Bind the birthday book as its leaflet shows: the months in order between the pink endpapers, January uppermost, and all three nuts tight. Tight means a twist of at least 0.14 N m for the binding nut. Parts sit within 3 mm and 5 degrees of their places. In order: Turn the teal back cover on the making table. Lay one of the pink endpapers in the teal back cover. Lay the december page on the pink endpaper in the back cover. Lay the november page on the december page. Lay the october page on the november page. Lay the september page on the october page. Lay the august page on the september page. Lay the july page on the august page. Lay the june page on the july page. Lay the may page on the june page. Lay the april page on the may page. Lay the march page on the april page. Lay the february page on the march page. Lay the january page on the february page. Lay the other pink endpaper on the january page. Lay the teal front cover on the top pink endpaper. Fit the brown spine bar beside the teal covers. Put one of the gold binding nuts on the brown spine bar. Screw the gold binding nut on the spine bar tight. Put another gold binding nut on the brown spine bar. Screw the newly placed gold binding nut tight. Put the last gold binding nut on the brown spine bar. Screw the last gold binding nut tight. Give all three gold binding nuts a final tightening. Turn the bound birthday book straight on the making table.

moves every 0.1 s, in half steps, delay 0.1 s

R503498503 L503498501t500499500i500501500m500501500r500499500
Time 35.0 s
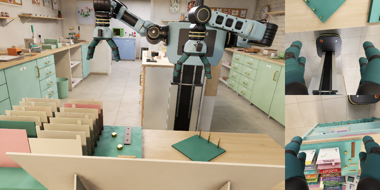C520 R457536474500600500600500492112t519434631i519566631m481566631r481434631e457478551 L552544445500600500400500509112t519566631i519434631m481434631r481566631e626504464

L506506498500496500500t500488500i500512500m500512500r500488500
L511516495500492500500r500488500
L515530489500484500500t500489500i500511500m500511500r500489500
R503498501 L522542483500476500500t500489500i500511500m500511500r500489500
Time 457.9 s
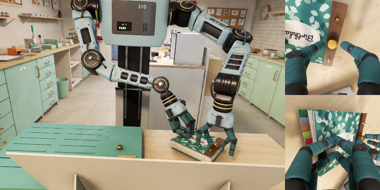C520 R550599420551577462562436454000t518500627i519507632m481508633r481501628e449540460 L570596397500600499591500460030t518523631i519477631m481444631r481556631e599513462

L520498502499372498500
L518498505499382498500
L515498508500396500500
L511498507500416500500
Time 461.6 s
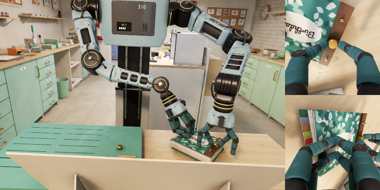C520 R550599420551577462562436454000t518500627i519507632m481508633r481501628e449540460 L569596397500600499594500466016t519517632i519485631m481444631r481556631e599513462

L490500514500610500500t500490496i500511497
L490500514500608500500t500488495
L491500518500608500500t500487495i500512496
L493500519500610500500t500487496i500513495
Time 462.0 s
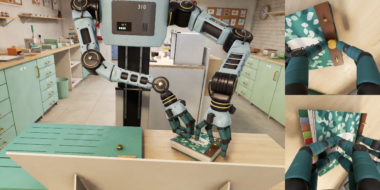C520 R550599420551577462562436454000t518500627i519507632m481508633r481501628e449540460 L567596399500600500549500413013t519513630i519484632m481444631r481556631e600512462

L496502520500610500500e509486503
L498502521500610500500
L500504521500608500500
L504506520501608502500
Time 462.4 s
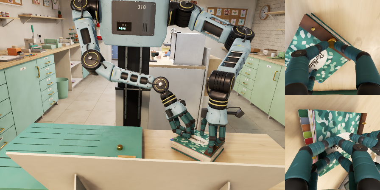C520 R550599420551577462562436454000t518500627i519507632m481508633r481501628e449540460 L566595401500600499496499400009t519510630i519485632m481444631r481556631e601510463

L508506518503608501500
L510508518503610501500t500511503i500501500
L511508515502610499500t500516504
L512508513501610502500t500521505
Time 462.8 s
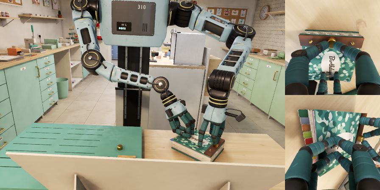C520 R550599420551577462562436454000t518500627i519507632m481508633r481501628e450540460 L567595404500600500438500421007t519509629i519486631m481444631r481556631e603508464

L514506510501610502500t500517503
L515500508501610502500t500498500i500503500
L516498505500610500500t500488498i500505499
L515498502500608500500t500486497i500507498
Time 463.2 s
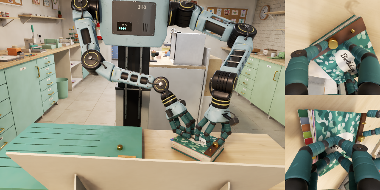C520 R550599420551577462562436454000t518500627i519507632m481508633r481501628e449540460 L570596407499600501402499481025t519525634i519484632m481444631r481556631e604507466

L516498497500608500500i500509497
L515500495500610500500t500494498i500509496e500488494
L515500493500610500500t500492498
L514500491500610500500t500489497
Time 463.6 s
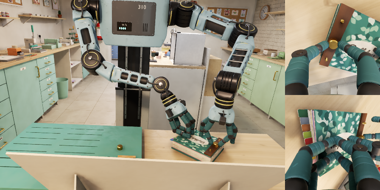C520 R550599420551577462562436454000t518500627i519507632m481508633r481501628e449540460 L573596406500600501409499542015t519517632i519486631m481444631r481556631e605506466

L512500490500610500500t499487496
L511500488500610500500t499485494i500510496
L508498485500610500500t499484494i500511496
L507498483499606498500
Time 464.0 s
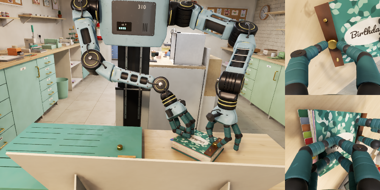C520 R550599420551577462562436454000t518500627i519507632m481508633r481501628e449540460 L575596405500600501452499587014t518514631i519484631m481444631r481556631e604505465

L505500482497598499500
L502502485497586499500
L500504485500570500500
L498504488500554500500
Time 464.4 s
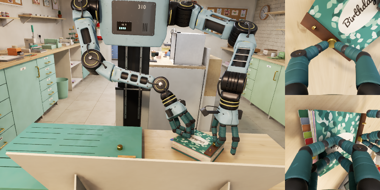C520 R550599421551577462562436454000t518500627i519507632m481508633r481501628e450540460 L576595402500600500505500600009t518510630i519485631m481444631r481556631e604504464

L498506492499534498500
hold
L499506496499506498500
Lt501507503i500500501
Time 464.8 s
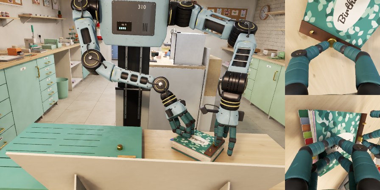C520 R550599420551577462562436454000t518500627i519507632m481508633r481501628e450540460 L576595401500600500524500597006t518508629i519486631m481444631r481556631e603504463

Lt502513504i500499501
Lt503517504
L499506503t502518504i500499501
L499498503t501511502
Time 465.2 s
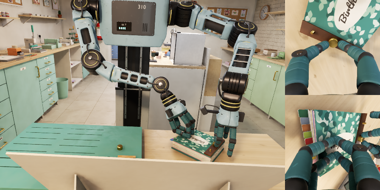C520 R550599420551577462562436454000t518500627i519507632m481508633r481501628e450540460 L576596401500600501525499597020t520521633i519485632m481444631r481556631e603505462

L499490503t499495499i500501499
L499486503t498488498i500503498
L499488504500488500500t498488497i500504497
L498492507500470500500i500501499
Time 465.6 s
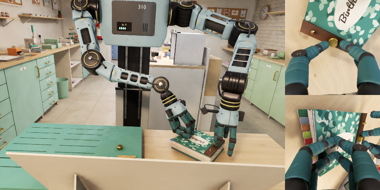C520 R550599420551577462562436454000t518500627i519507632m481508633r481501628e449540460 L576595401501600500525500597019t519521633i519486631m481444631r481556631e603504463

L497496511500446500500t500497499
L498500515500422500500i500498501
L495500518500402500500
L494500521500382500500i500499501
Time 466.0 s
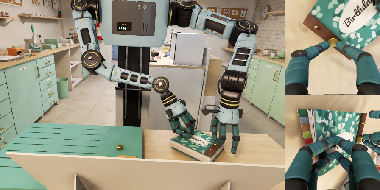C520 R550599420551577462562436454000t518500627i519507632m481508633r481501628e449540460 L576594402501600500499500600011t519514631i519487630m481444631r481556631e604504464

L489498520500370500500e505498509
L488498521500364500500
L483498518500362500500
L479498515500362500500
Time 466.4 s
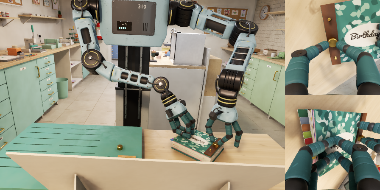C520 R550599420551577462562436454000t518500627i519507632m481508633r481501628e449540460 L574594405500600501428500569012t519514631i519486631m481444631r481556631e605504466

L478498509500362500500
L478498505500362500500
L477500501500362500500
L476500497500362500500
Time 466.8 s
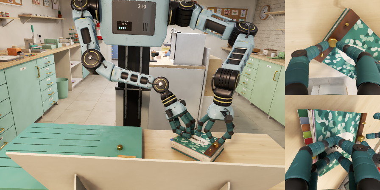C520 R550599420551577462562436454000t518500627i519507632m481508633r481501628e449540460 L571594406500600501400500497012t519514631i519486631m481444631r481556631e605505466

L477500493500362500500e490508487
L479500488500362500500
L483500484500362500500
L486498481500360500500
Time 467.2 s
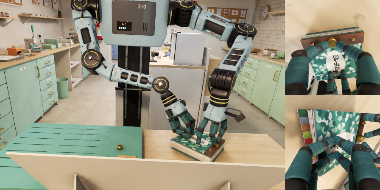C520 R550599420551577462562436454000t518500627i519507632m481508633r481501628e449540460 L568594405499600501425500434012t519514631i519486631m481444631r481556631e604507465

L490498480500360500500
L494498481500362500500
L498498482500362500500
L503498482499362498500
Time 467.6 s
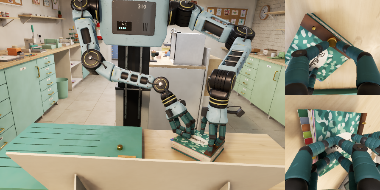C520 R550599420551577462562436454000t518500627i519507632m481508633r481501628e449540460 L566594401499600500505500400012t519514631i519486631m481444631r481556631e602509463

L507498483499362498500
L512498484500362500500
L517498486500362500500e496504495
L518500490500362500500
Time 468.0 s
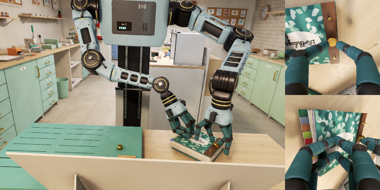C520 R550599420551577462562436454000t518500627i519507632m481508633r481501628e449540460 L568594398500600499575500434012t519514631i519486631m481444631r481556631e600511463

L519498494500362500500
L520498498500360500500
L520498502500366500500
L519498507500378500500
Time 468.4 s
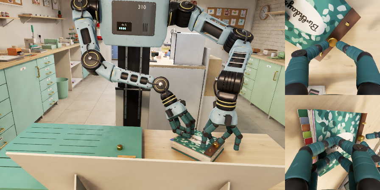C520 R550599420551577462562436454000t518500627i519507632m481508633r481501628e449540460 L572594397500600499600500507012t519514631i519486631m481444631r481556631e600512463

L515498508500396500500
L511498509500414500500
L506500506500438500500
L502504506500464500500
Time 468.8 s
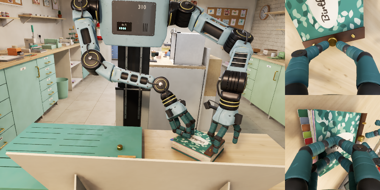C520 R550599420551577462562436454000t518500627i519507632m481508633r481501628e449540460 L574594398500600500582500557012t519514631i519486631m481444631r481556631e601513465

L499508504
L499508503
L499508503
L498506501
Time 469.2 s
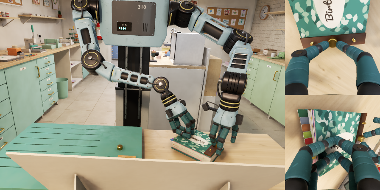C520 R550599420551577462562436454000t518500627i519507632m481508633r481501628e449540460 L575595399500600500572500570012t519514631i519486631m481444631r481556631e601513465

L500506500
Li500501500
Lt500498501i500502500
hold
Lt499497500i500503499
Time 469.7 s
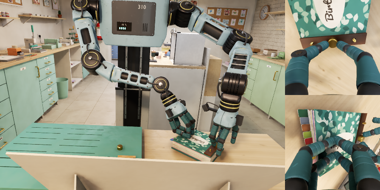C520 R550599420551577462562436454000t518500627i519507632m481508633r481501628e449540460 L575595399500600500572500570014t519515632i519485631m481444631r481556631e601513465

hold
L499502503499502498500
L496502501499514498500
L496504499499530498500
L492504496500550500500
L490504495500566500500
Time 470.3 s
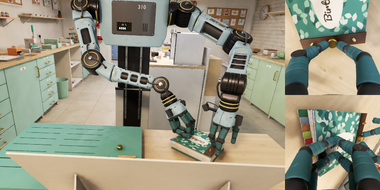C520 R550599420551577462562436454000t518500627i519507632m481508633r481501628e449540460 L574595399501600500576500565013t518515632i519485631m481444631r481556631e601513465

L486504496500582500500
L484504495499596498500
L483504499499606498500
L482502502498610501500
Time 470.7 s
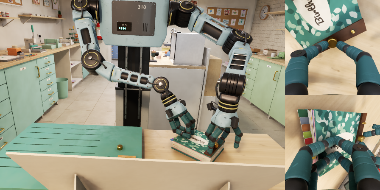C520 R550599420551577462562436454000t518500627i519507632m481508633r481501628e449540460 L573596397500600500596500528014t518515632i519485631m481444631r481556631e600513463

L480502504498612501500e497490490
L481500506500612500500
L482500508500610500500
L485500511500608500500
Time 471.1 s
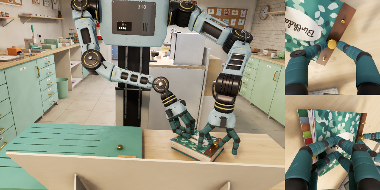C520 R550599420551577462562436454000t518500627i519507632m481508633r481501628e449540460 L570596397500600499596500473016t518515632i519483632m481444631r481556631e599512462

L486500515500608500500
L488498516500610500500
L489498518500610500500
L491498518500610500500
